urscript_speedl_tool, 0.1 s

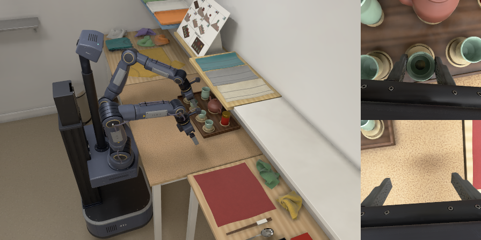R 97 1059 1111, 38 91 14, 34 0 -94, 110. L 128 1123 1480, 45 89 7, 14 0 -99, 48. Base. Camera 1993, 2 65 76, 100 -3 0

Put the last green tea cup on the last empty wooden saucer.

speedl(in_tool([0.000, 0.000, 0.000, 0.00, 0.00, 0.00]), a=5) # right
rq_move(0) # right
speedl(in_tool([0.017, -0.003, 0.040, 0.00, 0.00, 0.00]), a=5) # left
rq_move(150) # left
set_base([0.000, 0.000, 0.00])
